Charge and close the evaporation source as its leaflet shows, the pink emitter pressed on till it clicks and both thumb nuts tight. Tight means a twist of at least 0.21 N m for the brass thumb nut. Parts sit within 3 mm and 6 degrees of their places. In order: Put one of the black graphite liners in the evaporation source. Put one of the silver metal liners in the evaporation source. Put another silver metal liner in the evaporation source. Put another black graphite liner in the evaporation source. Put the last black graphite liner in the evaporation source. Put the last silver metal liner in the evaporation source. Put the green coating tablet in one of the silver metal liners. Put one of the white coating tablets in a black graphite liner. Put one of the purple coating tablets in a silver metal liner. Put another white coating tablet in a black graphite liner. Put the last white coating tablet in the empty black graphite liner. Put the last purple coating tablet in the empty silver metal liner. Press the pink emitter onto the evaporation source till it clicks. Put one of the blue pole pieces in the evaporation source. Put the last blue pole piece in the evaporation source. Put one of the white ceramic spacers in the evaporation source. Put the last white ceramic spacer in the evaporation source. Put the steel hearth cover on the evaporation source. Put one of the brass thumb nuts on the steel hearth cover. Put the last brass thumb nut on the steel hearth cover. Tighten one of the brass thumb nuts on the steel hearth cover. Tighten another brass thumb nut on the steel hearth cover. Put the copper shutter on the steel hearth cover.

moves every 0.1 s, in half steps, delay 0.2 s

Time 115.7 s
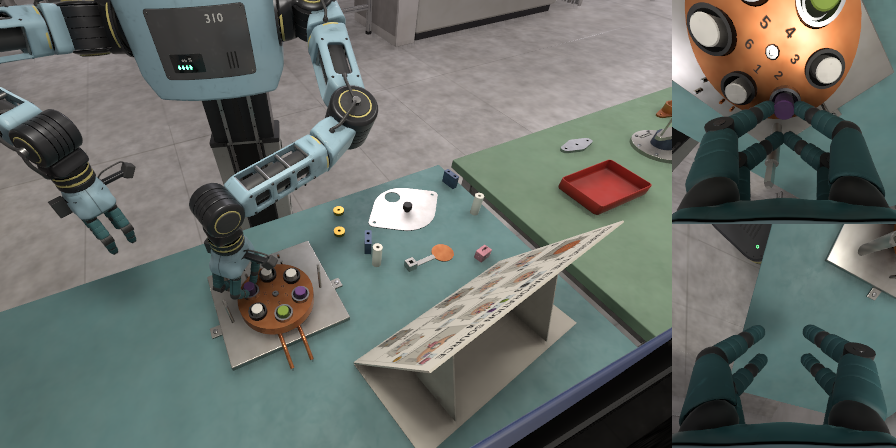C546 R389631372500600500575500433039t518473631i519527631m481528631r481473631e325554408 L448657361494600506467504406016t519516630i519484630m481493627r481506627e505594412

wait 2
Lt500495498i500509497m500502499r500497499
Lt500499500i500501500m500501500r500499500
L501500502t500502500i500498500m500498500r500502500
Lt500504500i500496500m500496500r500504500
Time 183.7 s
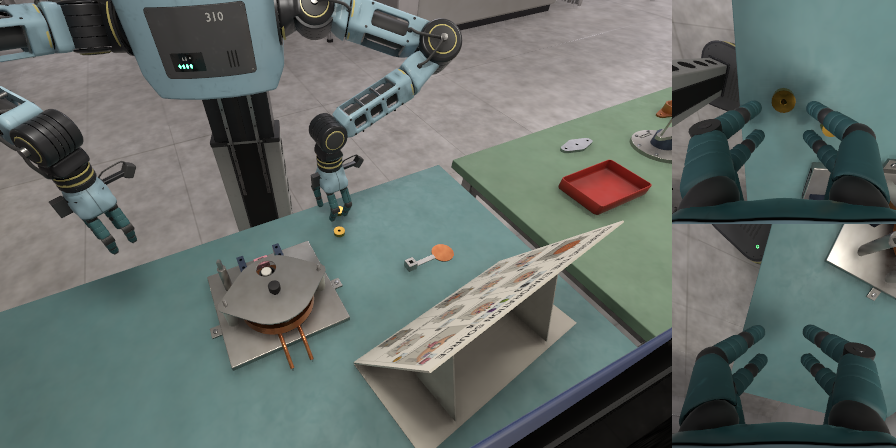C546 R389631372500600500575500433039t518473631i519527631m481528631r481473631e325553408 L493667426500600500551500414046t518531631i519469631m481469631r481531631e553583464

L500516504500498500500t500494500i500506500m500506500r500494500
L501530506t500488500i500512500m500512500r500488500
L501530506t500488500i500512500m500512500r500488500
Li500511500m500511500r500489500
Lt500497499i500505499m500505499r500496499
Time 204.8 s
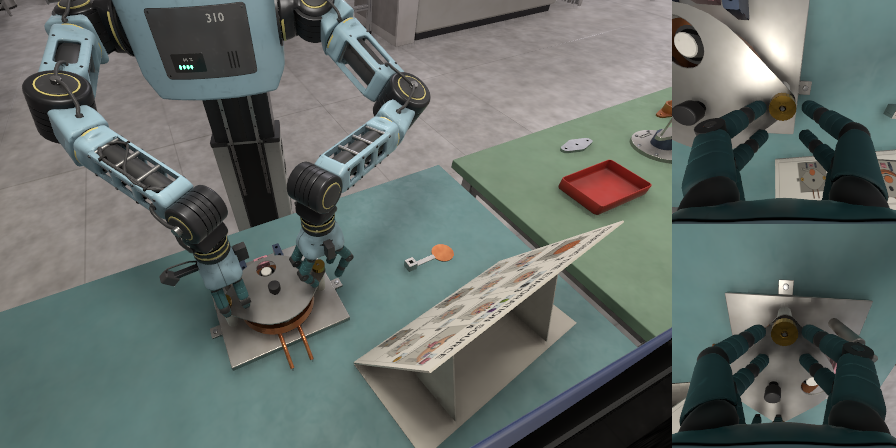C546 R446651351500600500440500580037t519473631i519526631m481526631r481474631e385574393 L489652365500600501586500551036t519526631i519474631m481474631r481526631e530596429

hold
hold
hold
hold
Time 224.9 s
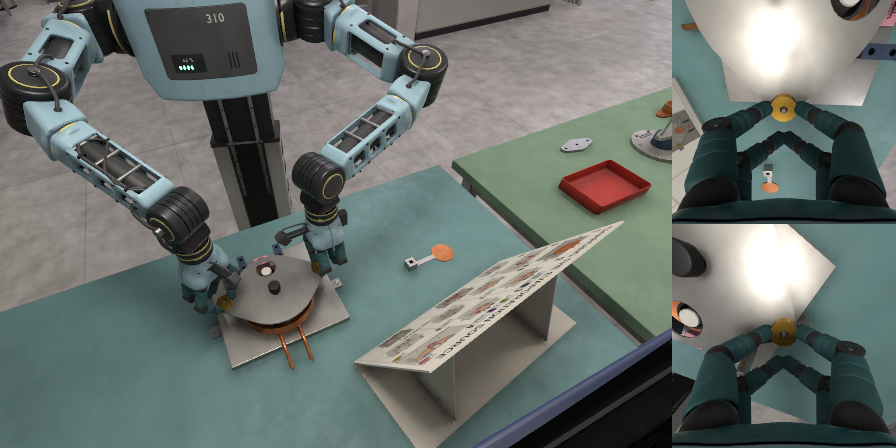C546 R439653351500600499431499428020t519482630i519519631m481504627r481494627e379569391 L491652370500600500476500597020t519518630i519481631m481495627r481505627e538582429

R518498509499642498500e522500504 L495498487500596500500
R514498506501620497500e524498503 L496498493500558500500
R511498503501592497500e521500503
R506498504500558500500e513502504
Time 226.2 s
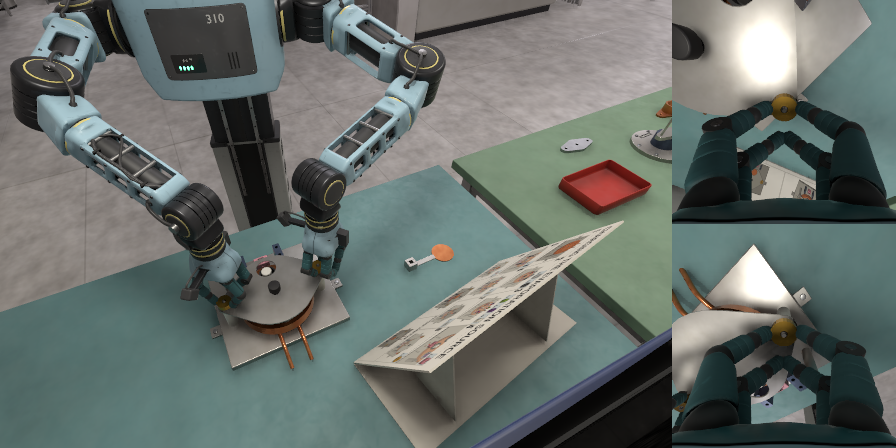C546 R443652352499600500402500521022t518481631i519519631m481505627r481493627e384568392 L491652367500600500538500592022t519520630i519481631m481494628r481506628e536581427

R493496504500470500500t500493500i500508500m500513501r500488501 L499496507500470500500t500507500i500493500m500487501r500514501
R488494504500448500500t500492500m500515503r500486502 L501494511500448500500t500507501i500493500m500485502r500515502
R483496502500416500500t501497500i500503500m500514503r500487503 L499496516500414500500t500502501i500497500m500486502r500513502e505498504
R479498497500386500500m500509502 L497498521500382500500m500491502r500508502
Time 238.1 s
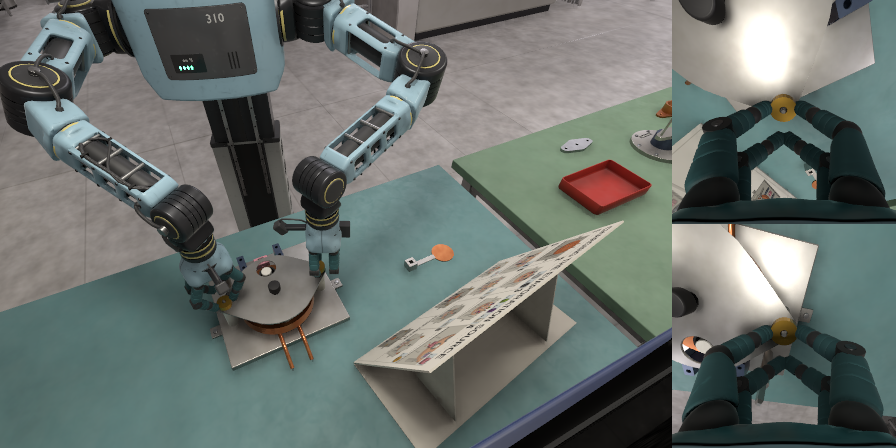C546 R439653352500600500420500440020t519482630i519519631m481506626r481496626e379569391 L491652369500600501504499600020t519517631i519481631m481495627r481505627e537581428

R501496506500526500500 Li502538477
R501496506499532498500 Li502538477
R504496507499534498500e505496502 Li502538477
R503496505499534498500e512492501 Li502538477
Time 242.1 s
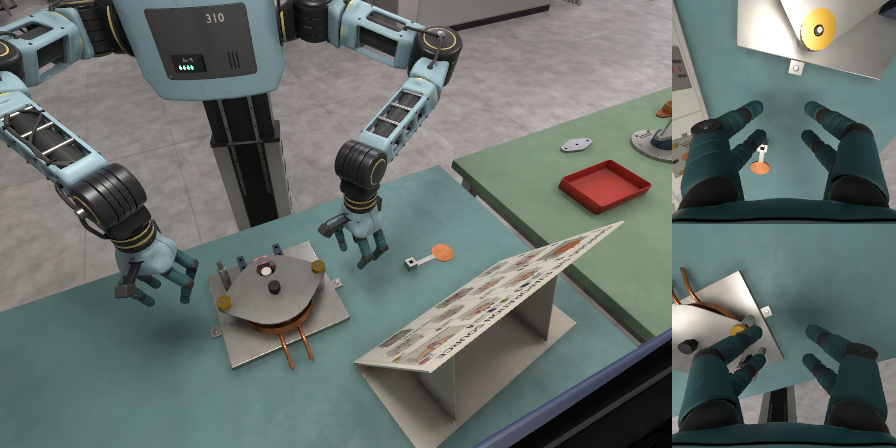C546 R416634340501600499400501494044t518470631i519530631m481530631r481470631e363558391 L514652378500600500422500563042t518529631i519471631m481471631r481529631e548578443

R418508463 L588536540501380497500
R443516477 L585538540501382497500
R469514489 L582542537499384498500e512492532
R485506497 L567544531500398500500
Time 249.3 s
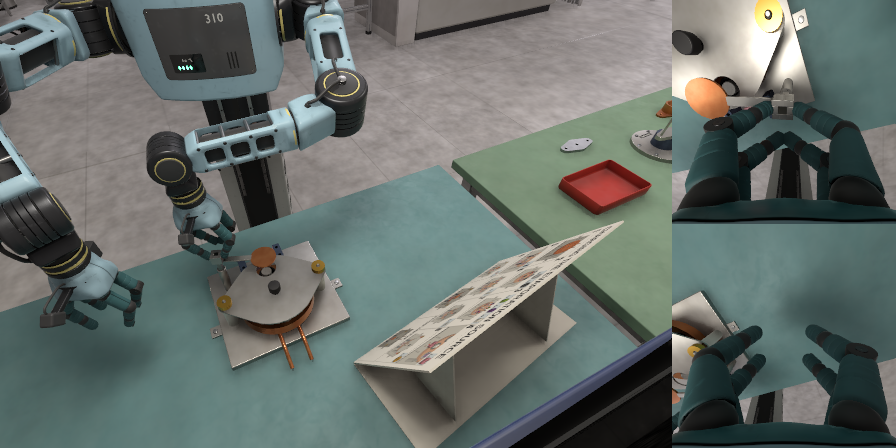C546 R403636333501600500400500494044t518470631i519530631m481530631r481470631e357561392 L436643373507600501400508494016t518515630i519483631m481495627r481506627e500583407

L502512504
L502512504
L502512504
L502512504
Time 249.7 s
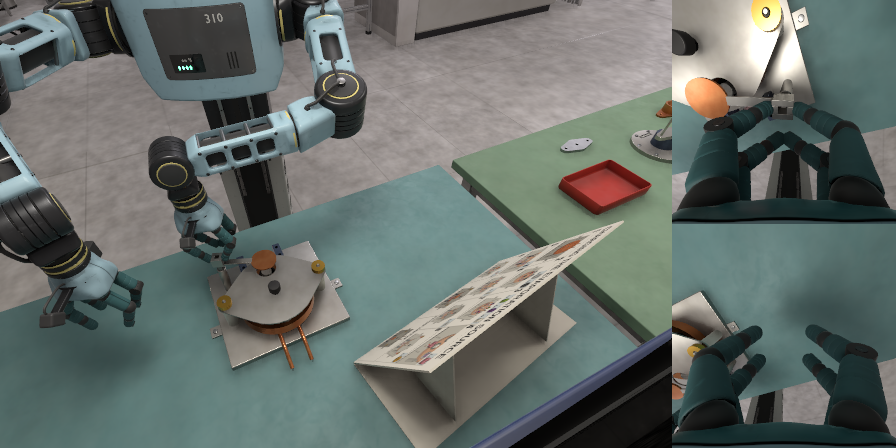C546 R403636333501600500400500494044t518470631i519530631m481530631r481470631e357561392 L436645373507600501400507494016t518515630i519483631m481495627r481506627e500584407

L502512504
L502510504
L502510504
L502510504
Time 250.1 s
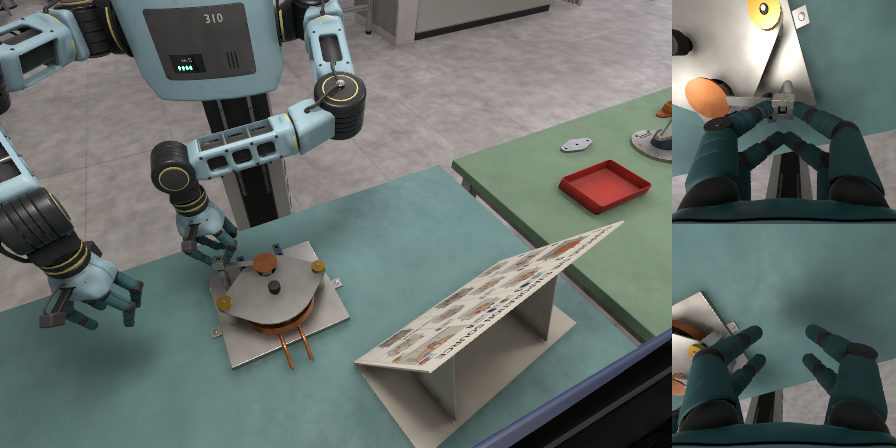C546 R403636333501600500400501494044t518470631i519530631m481530631r481470631e356561392 L436647373508600501400508494016t518515630i519483631m481495627r481506627e500585407

L502508504i500526487
hold
hold
Lt500490497i500520491m500509496r500491496
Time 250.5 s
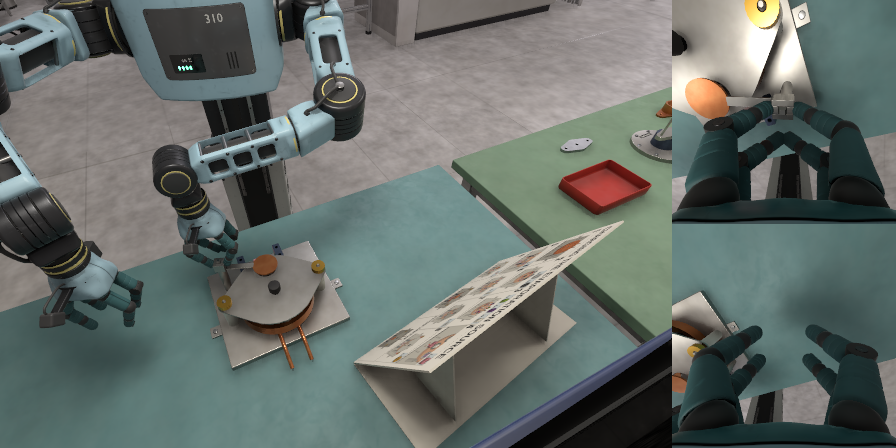C546 R403636333501600500400501494044t518470631i519530631m481530631r481470631e356561392 L436649373507600501400508494016t518515630i519483631m481495627r481506627e500586408

Lt500497499i500507498m500503499r500497499
L502498504t500501500i500499500m500499500r500501500
L502494504t500503500i500497500m500497500r500503500
L505470504t500505500i500495500m500495500r500505500
L511442508t500514500i500486499m500482502r500517502
L537422524i500490500m500481503r500518503
L564420542501500502500t500507500i500494500m500484503r500516503
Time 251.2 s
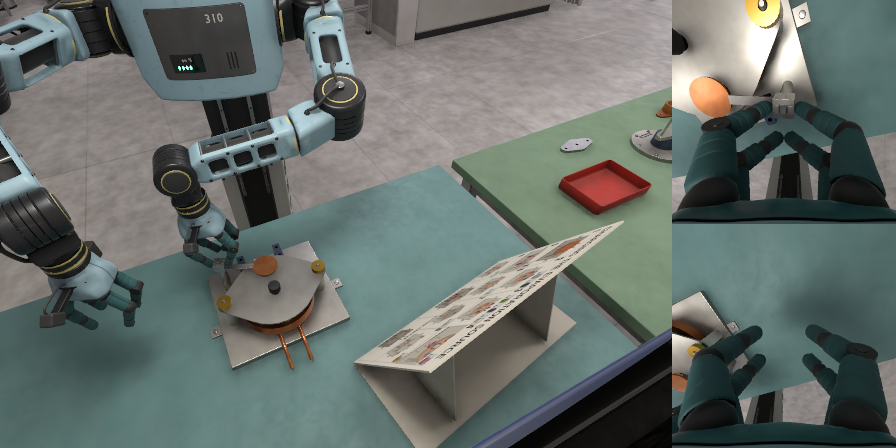C546 R403636333501600500400501494044t518470631i519530631m481530631r481470631e357561392 L436647374508600501400508494026t518520630i519478631m481490627r481510627e501584407

R502498504 L594438560
L612462571501498502500m500495501r500505501
L624484576502498504500
L629498573r500502500
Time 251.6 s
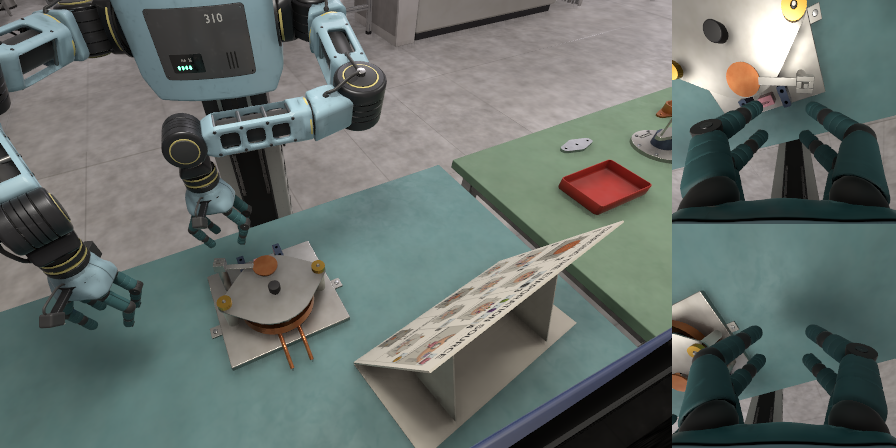C546 R403636333501600500400501494044t518470631i519530631m481530631r481470631e357561392 L449635381506600500400506494043t518530630i519470631m481472631r481528631e516580411

L633504567502500504500
L637508558
L641508547501500502500
L644508536501500502500
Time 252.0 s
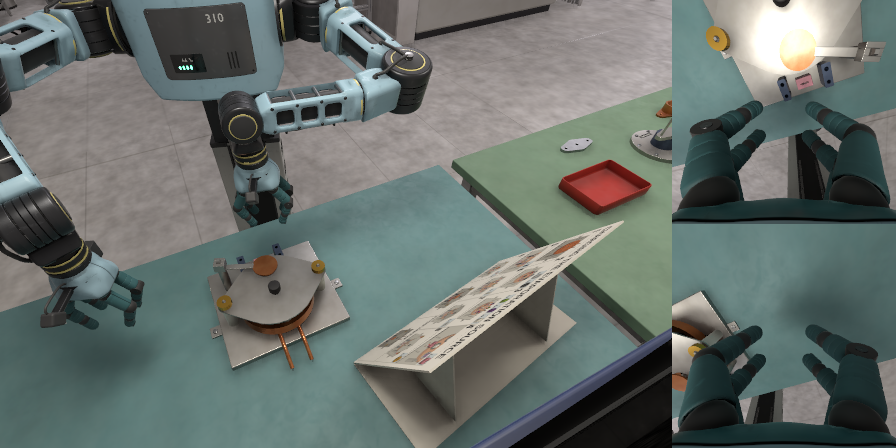C546 R403636333500600500400500494044t518470631i519530631m481530631r481470631e357561392 L467634391504600500400504493043t518530630i519470631m481471631r481530631e536579426

L646508522501500502500
L646510513501500502500
L647514506501500502500
L640518502501500502500
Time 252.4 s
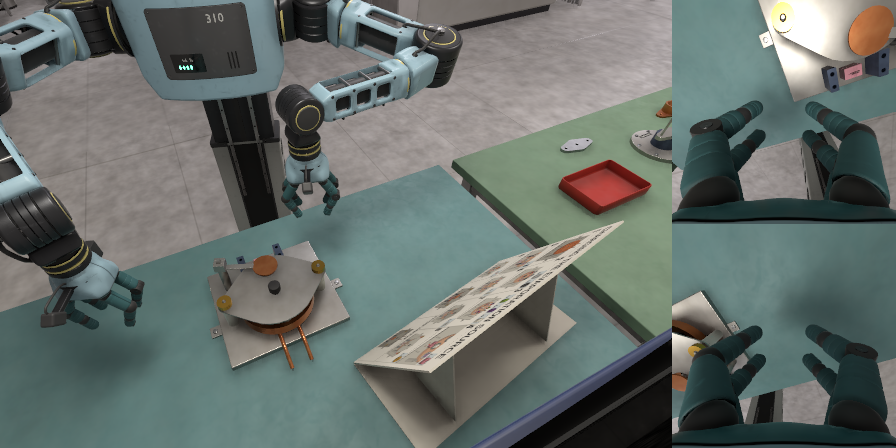C546 R403636333500600500400500494044t518470631i519530631m481530631r481470631e357561392 L493636396501600500400501493043t518530630i519470631m481471631r481530631e550575446

L618528503
L589534502
L553528502
hold
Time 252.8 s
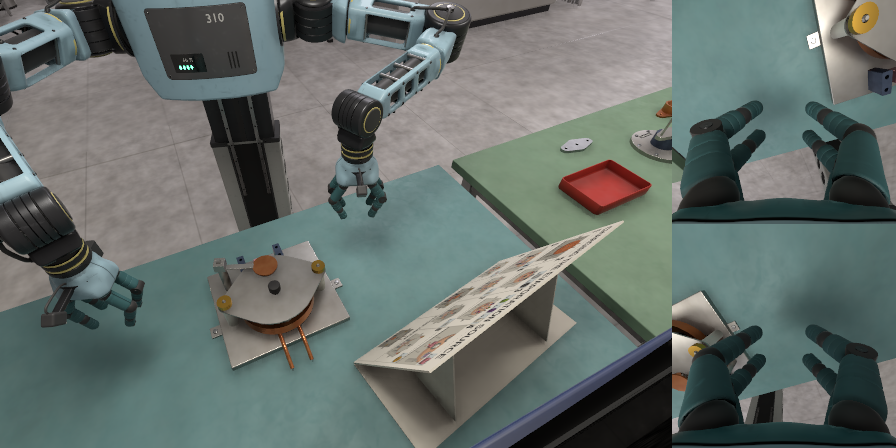C546 R403636333500600500400500494044t518470631i519530631m481530631r481470631e357561392 L512640396500600500400500494043t518530630i519470631m481471631r481530631e554572460

hold
hold
hold
hold
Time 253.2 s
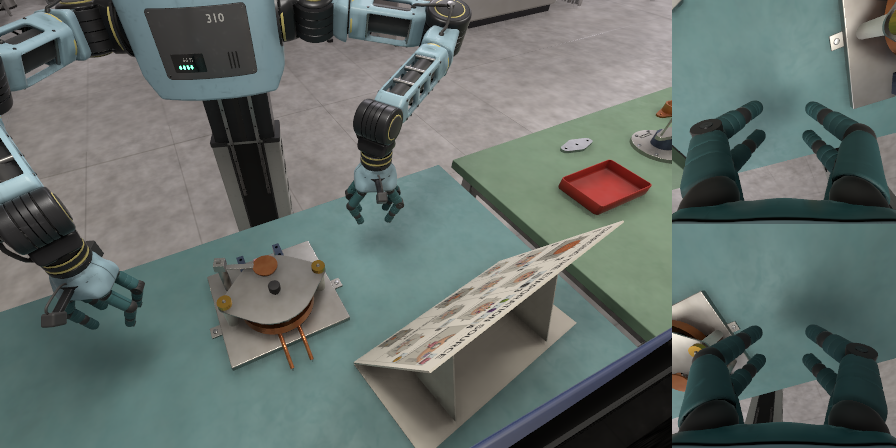C546 R403636333500600500400500494044t518470631i519530631m481530631r481470631e357561392 L517643396500600500400501493043t518530630i519470631m481471631r481530631e554572461

hold
L496498502
L494498501
hold
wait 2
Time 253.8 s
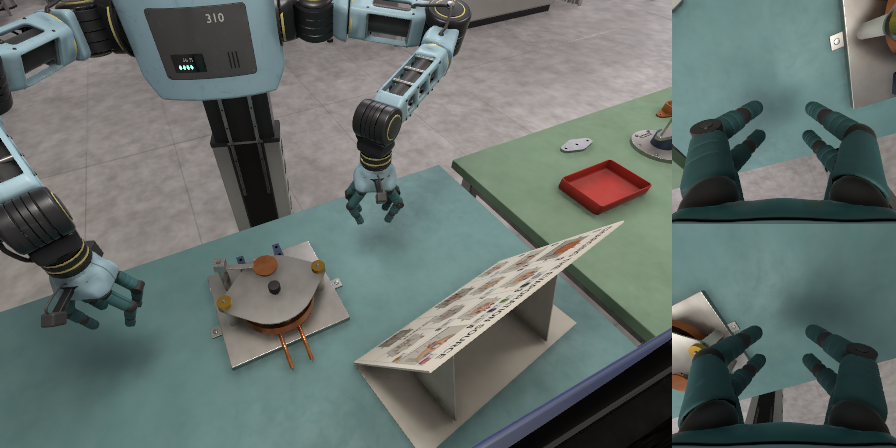C546 R403636333500600500400500494044t518470631i519530631m481530631r481470631e357561392 L516642396501600500400501493043t518530630i519470631m481471631r481530631e554572461

hold
hold
hold
hold
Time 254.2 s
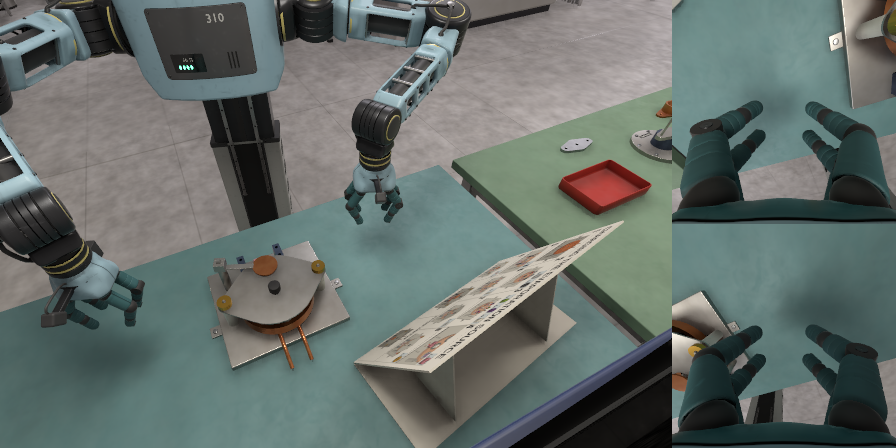C546 R403636333500600500400500494044t518470631i519530631m481530631r481470631e357561392 L516642396501600500400501493043t518530630i519470631m481471631r481530631e554572461

hold
hold
hold
hold
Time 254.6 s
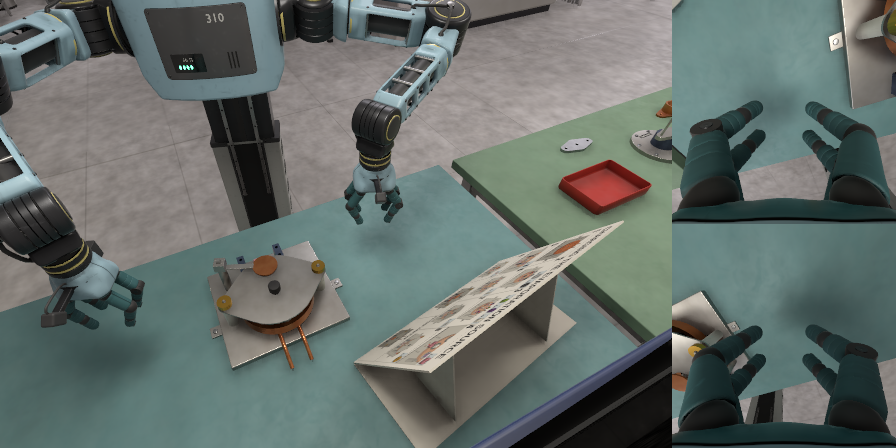C546 R403636333500600500400500494044t518470631i519530631m481530631r481470631e357561392 L516642396501600500400501493043t518530630i519470631m481471631r481530631e554572461

done
